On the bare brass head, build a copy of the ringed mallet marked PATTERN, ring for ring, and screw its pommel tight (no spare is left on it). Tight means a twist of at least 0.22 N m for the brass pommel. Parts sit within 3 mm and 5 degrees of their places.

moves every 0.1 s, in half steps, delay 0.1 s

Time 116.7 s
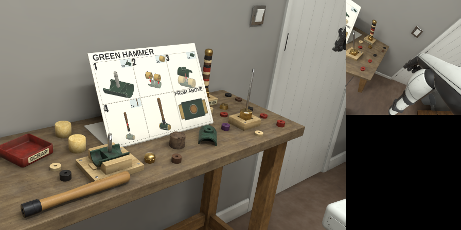C524 R666569564500600500454500589136t521485675i530648677m506649678r482650673l460647646e667515436

hold
B502505500
B507516500
B513530500
B518542500
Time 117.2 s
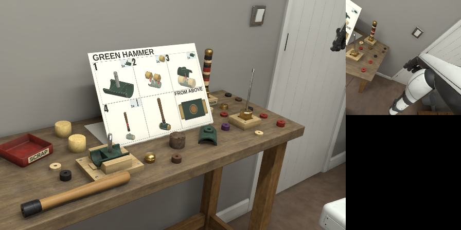C524 R662569564500600500455500589136t521485675i530648677m506649678r482650673l460647646e664515436

B520547500
B518544500
B514534501
B509520501
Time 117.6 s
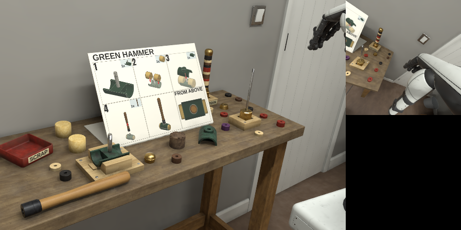C524 R640569562501600500454500589136t521485675i530648677m506649678r482650673l460647646e643515434

hold
hold
hold
hold
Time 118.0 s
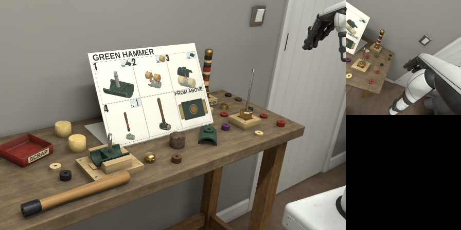C524 R637569562501600500454500589136t521485675i530648677m506649678r482650673l460647646e638515434

hold
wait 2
Rm500499500
Ri498500500m500483501r500491501l500499501
Ri495500500m500439481r500454496l502475509
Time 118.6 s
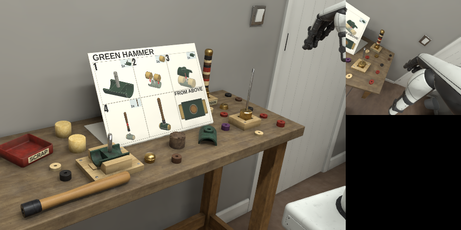C524 R637569562500600500454500589136t521485675i530648677m506648678r482649673l460647646e638515434

Ri493500499m502420447r502415462l507431500
Ri494500499m503442438r503427433l510414462
Rm502479457r502465433l506445435
Rm501496483r501493468l502484446
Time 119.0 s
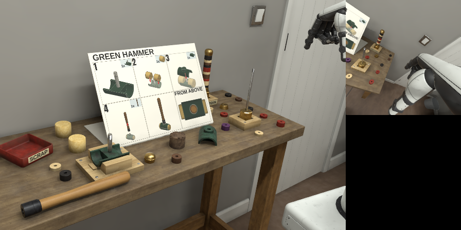C524 R637569562500600500454500589100t521484675i522648676m508563619r485558617l469559625e638515434

R500500500m501499492r501499493l501500479
Rm500500494r501500497l501500497
Rm500500496r501500497l501500497
Rr500500497l501500497
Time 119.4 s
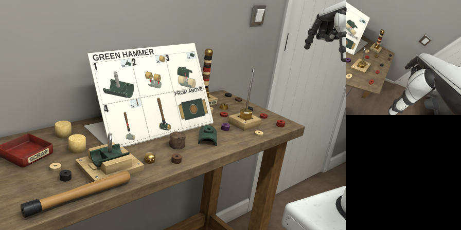C524 R637569562500600500454500589099t521484675i521648676m509562606r486557598l470555589e638515434

Rr500500497l500500497
hold
hold
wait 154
R490502509499502502500t500502501i500498501
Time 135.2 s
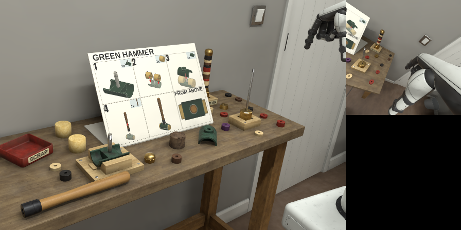C524 R637569562500600500454500589099t521484675i521648676m509562606r486557594l470555585e638515434

R479504519498506506500i500493502
R466510533496510509500t500505501
R458516543497512512500t500508501i500493501
R451522549497514512500i500494500
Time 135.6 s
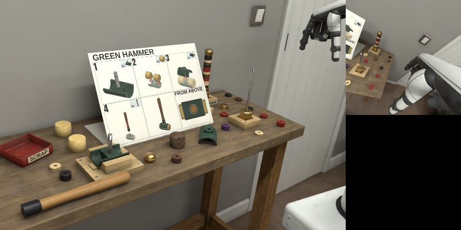C524 R631571567495600498459500591091t522489676i522641678m509562606r486557594l470555585e639514437

R444526550498514514500t500507500i500493500
R439530552498514514500t500510500i500490500
R437534549498514514500t500512500i500493500
R438536548498514514500t500511500i500491500
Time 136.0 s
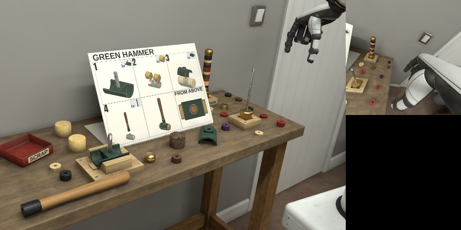C524 R618577578486599495469500595074t522501677i522630678m509562606r486557594l470555585e639515447

R440538544498514514500t500511500i500488500
R440540538498512514500t500511500i500488500
R437544534501512513500t500510500i500488500
R437548530502510512500t500510500i500488500
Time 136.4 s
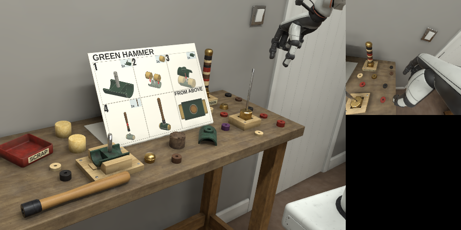C524 R604586587476597493478501597052t522515677i522616678m509562606r486557594l470555585e638516457

R438552523500508511500t500509500i500489500
R439554520500506511500t500509500i500495500
R440556518501504509500t500499500
R442558512501504507500t500506499i500490499m500500498r500501498l500501498
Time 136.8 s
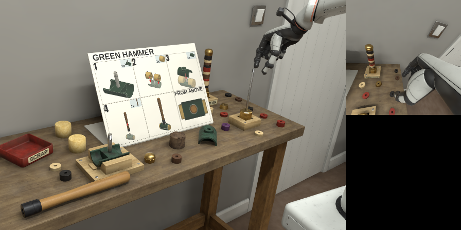C524 R590597593469595493482502598035t522526677i522605678m509562605r486557594l470555585e636518464

R444562509501504507500t500502500i500498500m500501500r500500499l500501499
R447564506501504507500t500501500i500499500m500500501
R448568504501504507500t500509499i500493499m500500497r500501497l501500498
R451568498t499502500i499500500m500500501r500500501l501500501
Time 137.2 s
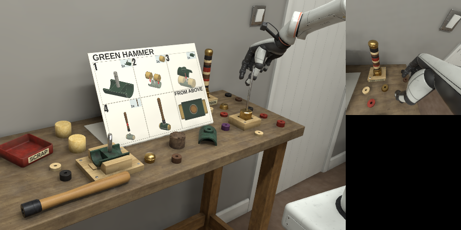C524 R578611595465593493484501599032t522528677i522601678m509562605r486557593l469556584e633520471

R452568495502502505500t500503500i500499500m500500501r500500501l500500501
R459560493t500498501i500504501
R471550492t500499500i500502500
R479534493
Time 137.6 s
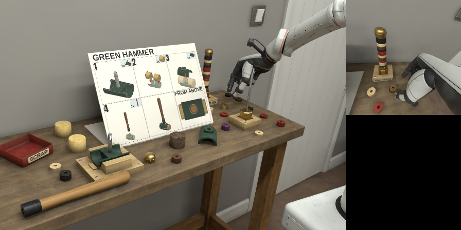C524 R568625595462592493485501599028t521532677i522601678m509561605r486557594l469556585e629523477

R487522494
hold
R499500497
R501498498
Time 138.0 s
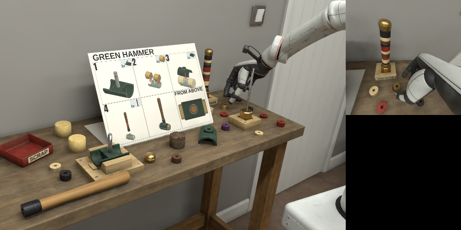C524 R565629594462592494486500599029t521531676i522602678m509562605r486557594l469556585e627524479

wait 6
Rt500501500i499499500
R499500497t500504500i500497500l501500499
R495504496t500501500i500499500l501500500
R494508493
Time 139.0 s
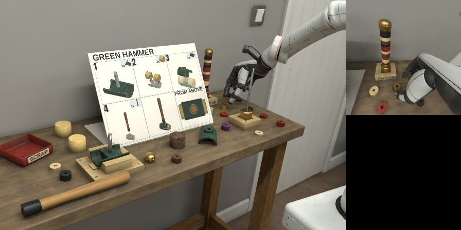C524 R565630594462592494486500599027t521532676i522601678m509562605r486557594l470556584e627524479

R496508494501500503500
R496508494
R496508494
R495508496500502500500
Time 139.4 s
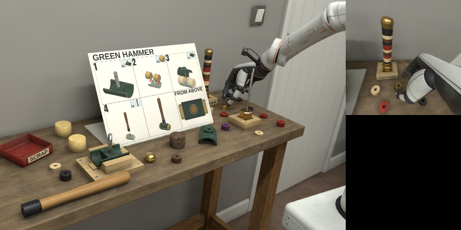C524 R564632593461592495485500599027t521532676i522601678m509562605r486557594l470556584e627524479

R496508498
R497510497
R497510497
R498508499
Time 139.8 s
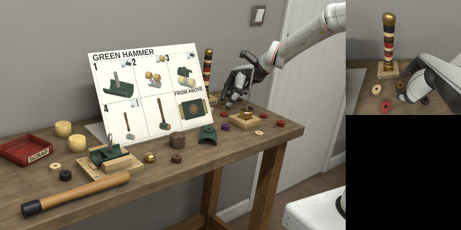C524 R563634593461592495486500599027t521532676i522601678m509562605r486557594l470556584e626524480

R498508499
R500506500
R501506498
R501504498
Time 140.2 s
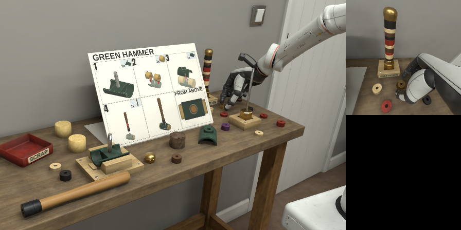C524 R562636593461592495486500599027t521532676i522601678m509562605r486557594l470556584e625525481

R501504498
R501498498
hold
hold
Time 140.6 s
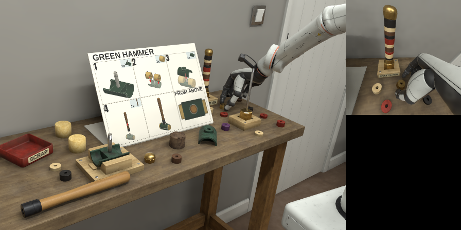C524 R562637593461592495486500599028t522532676i522601678m509562605r486557594l470556584e625525481

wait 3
Rt500501500i500499500
R503498499t500504500i500496500
hold
Rt500504500i500495500
Rt499504500i499495500
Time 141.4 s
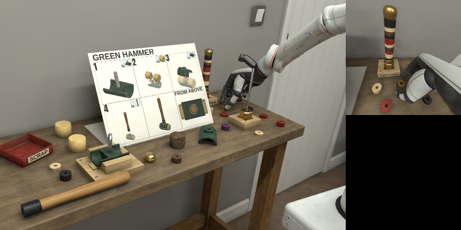C524 R562637592461592495486500599023t522535676i522598678m509562605r486557594l470556584e625525481

Ri499495500
Rt500503500i500495500
Rt500504500i500494500
Rt500504500i500494500
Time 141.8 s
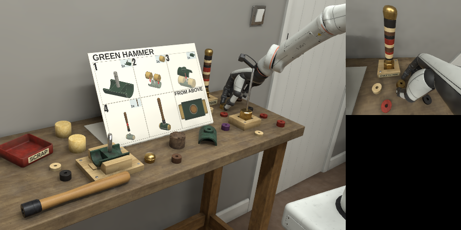C524 R562637592461592495486500599017t521539676i522593678m509562605r486557594l470556584e625525481

Rt500499500i500494500
Rt500502499i500497499
Rt500509498i501492497m500500497r500500497l500500498
Rt501515497i502488496m500500495r500500496l500500496
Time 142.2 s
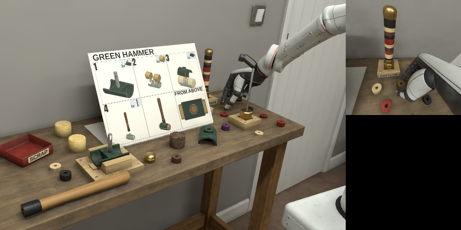C524 R562637593461592495486500599014t521539677i522588679m509562605r486557594l470556584e625525481

Rt501516496i502487496r500500496l501500496
Rt501516496i502486496m500500495r500500496l501501496
Rm500500496r499500496l501501496
Rm500500496r499501496
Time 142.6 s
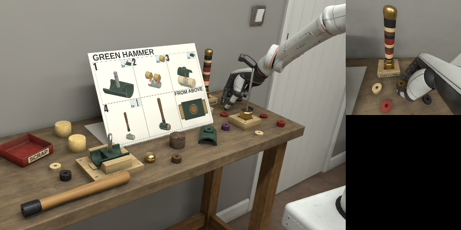C524 R562637592461592495486500599011t521542676i522587678m509562600r486557589l470556580e625525481

Rm500500496r500501496l500501497
hold
Rm500500496r500501496l500501497
Rt502515496m500500496l500501497
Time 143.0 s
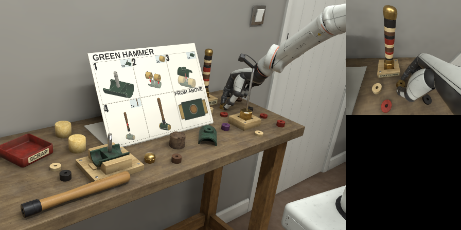C524 R562637592461592495486500599011t521542676i522587678m509562595r486558584l470558576e625525481

hold
Rm500501497r499502498l500501499
R501496498
hold
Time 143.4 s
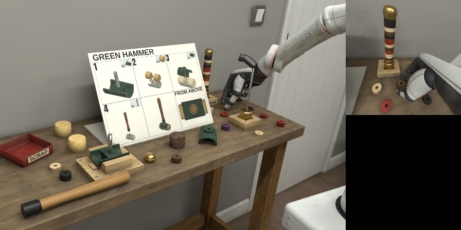C524 R562637592461592495486500599012t521542676i522587678m509563590r486559580l469559573e625525481

Rm500501500r500502499
R503498499
R503492499
R503482499
R504466500
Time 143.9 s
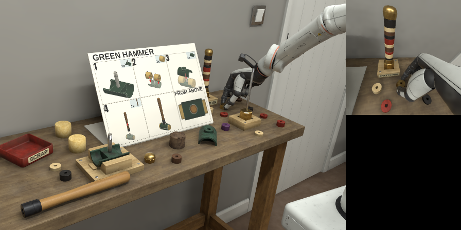C524 R562636592461592495486500599012t521542676i522587678m510564589r486561579l469559572e625525481

R506448501500498500500
R510434502500496500500
R513428499500494500500
R514424497500492500500
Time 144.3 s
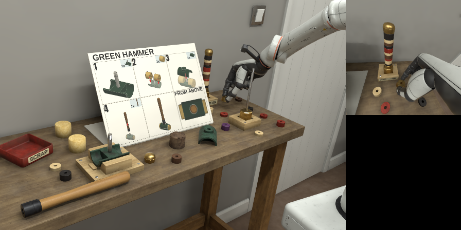C524 R563627593461592495485500599012t521542676i522587678m510564589r486561579l469559572e627523477

R513424495498490499500
R512426492498488499500
R512424488500486500500
R512424483500486500500
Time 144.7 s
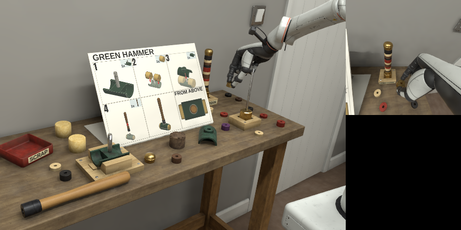C524 R566611592462592492478500598012t521542676i522587678m510564589r486561579l469559572e630520472

R511426481499486502500
R509426478497484501500
R510424476498482499500
R513428471500480500500
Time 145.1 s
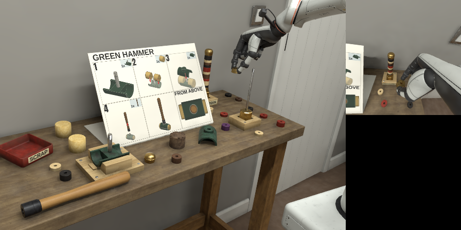C524 R569595588463592488468499595012t521542676i522587678m510564589r486561579l469559572e633519467

R516434463499478502500
R517448455497474501500
R517470444498472499500
R519486436497472501500
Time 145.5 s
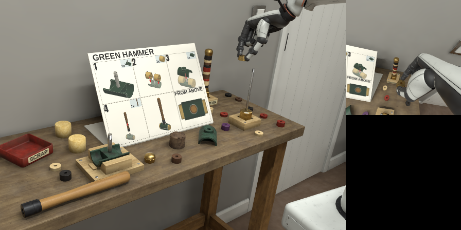C524 R572581580466592482453499588012t521542676i522587678m510564589r486561579l469559572e635517463

R518496427497474501500
R514502428497478501500
R510502437497482501500
R509502449498486499500
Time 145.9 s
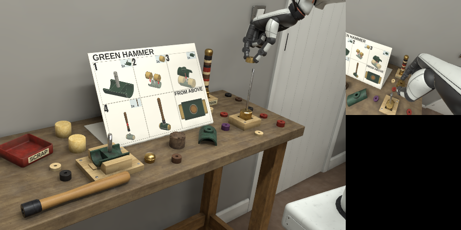C524 R575580565469592477439499579012t521542676i522587678m510564589r486561579l469559572e637516455

R506502466498490499500
R502502479
R501502492
R502498496
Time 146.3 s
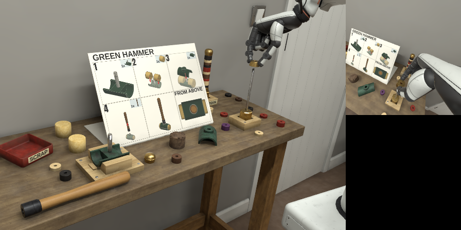C524 R577581557471592475433499574012t521542676i522587678m510564589r486561579l469559572e638515451

hold
hold
R501500498
R499502497
R497504497t503515497
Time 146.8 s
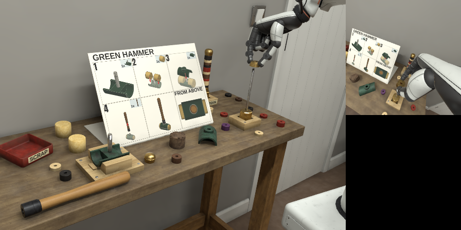C524 R577581557471592474433500574012t521542676i522587678m510564589r486561579l469559572e638515451

R499504497
R501502498
R502502501
R500504500
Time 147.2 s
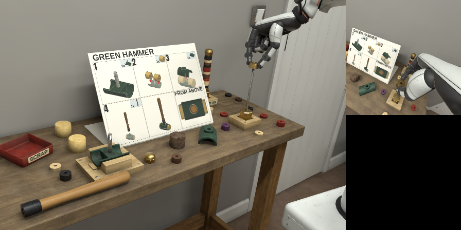C524 R576582557471592474433500574012t522542677i522587678m510564589r486561579l469559572e638515451

R501504498
R501504498
R503504499
R503506499
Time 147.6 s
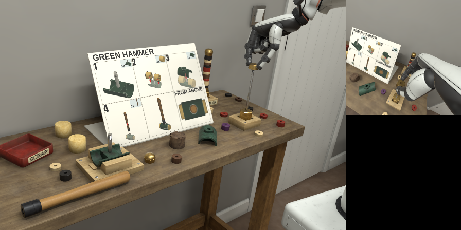C524 R576583557471592474433500574012t522542677i522587678m510564589r486561579l469559572e638515451

R501508498
R501508498
R501508498
R501508498
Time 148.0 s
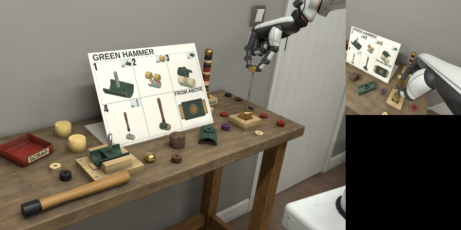C524 R576585557471592474433500574012t522542677i522587678m510564589r486561579l469559572e637515451

R501510498
R501510498
R503510499
R503508499
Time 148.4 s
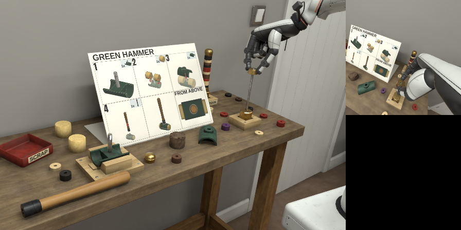C524 R576587557471592474433500574012t522542677i522587678m510564589r486561579l469559572e637515451

hold
hold
hold
R501500498
R501504498
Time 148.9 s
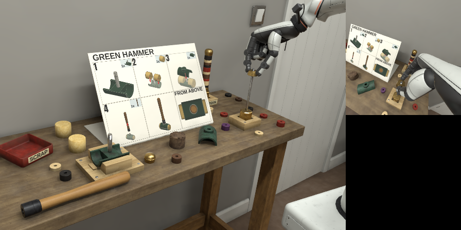C524 R576589557471592474433500574012t522543677i522587678m510564589r486561579l469559572e637515452

R501508498
R501510498
R501510498
R501510498
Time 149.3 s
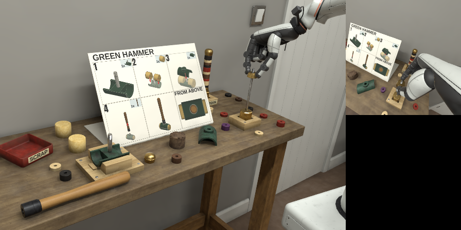C524 R576591557471592474433500574012t522543677i522587678m510564589r486561579l469559572e637515452

R501510498
R501510498
R503510499
R503510499
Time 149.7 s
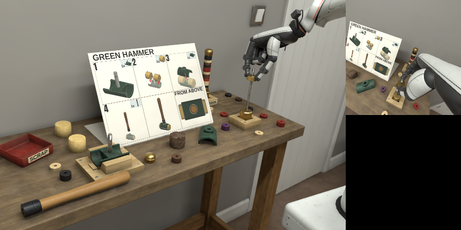C524 R576593557471592474433500574012t522543677i522587678m510564589r486561579l469559572e637515452

R501510498
R501508498
R501508498
R501508498
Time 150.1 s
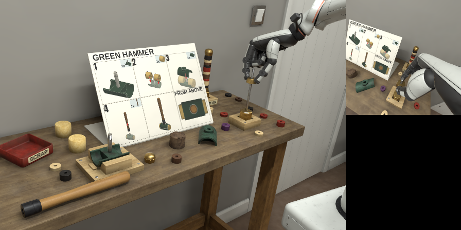C524 R576596557471592474433500574012t522543677i522587678m510564589r486561579l469559572e637515453

R501510498
R501510498
R501510498
R501510498
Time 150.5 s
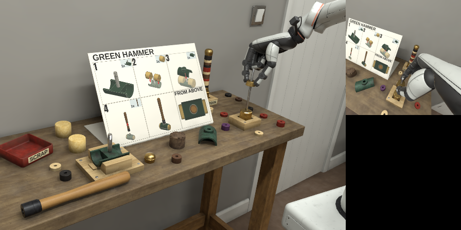C524 R576598557471592474433500574012t522543677i522587678m510564589r486561579l469559572e637515454

R501510498
R501510498
R501508498
R503508499
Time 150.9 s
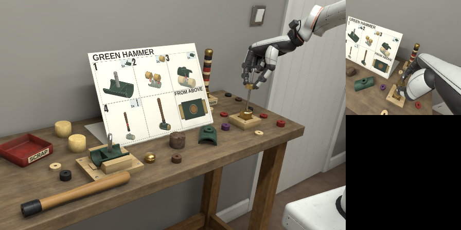C524 R576601557471592474433500574012t522543677i522587678m510564589r486561579l469559572e637515454

R503510499t501515496
R500510500
R501510498
R501510498
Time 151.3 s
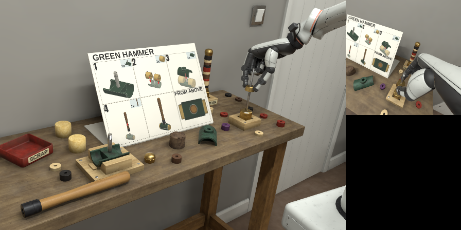C524 R576603557471592474433500574012t521543677i522587678m510564589r486561579l469559572e637516455

R501510498
R500508500
R502508501
R503508499
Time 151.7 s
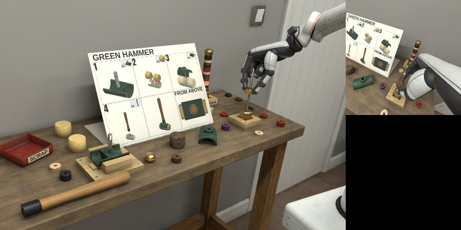C524 R576606557471592474433500574012t521543677i522587678m510564589r486561579l469559572e637516456

R501510498
R501510498
R501508498
R501508498
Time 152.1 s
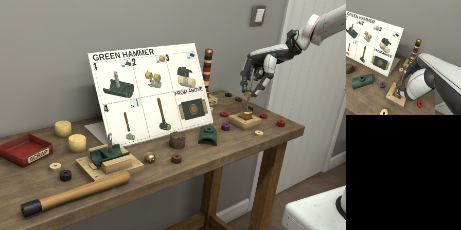C524 R576608557471592474433500574012t521543677i522587678m510564589r486561579l469559572e637516457

R501510498
R501510498
R501510498
R500510500
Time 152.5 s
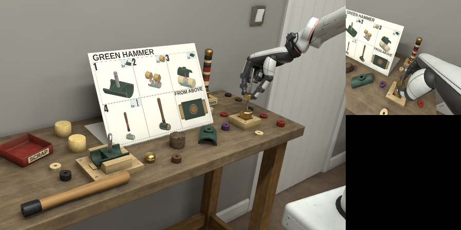C524 R576611557471592474433500574012t521543677i522587678m510564589r486561579l469559572e636516457

R500510500
R501508498
R501508498
R501510498
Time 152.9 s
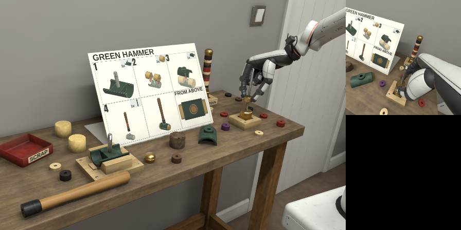C524 R576613557471592474433500574012t521543677i522587678m510564589r486561579l469559572e636516458

R501510498
R501510498
R501510498
R501510498
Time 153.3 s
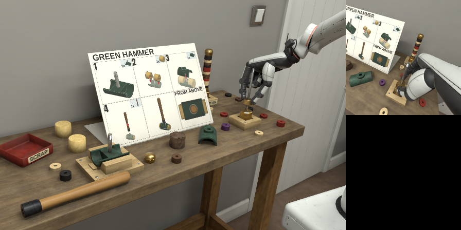C524 R576616557471592474433500574011t521543677i522587678m510564589r486561579l469559572e636516459

R501510498
R501510498
R501510498
R501508498
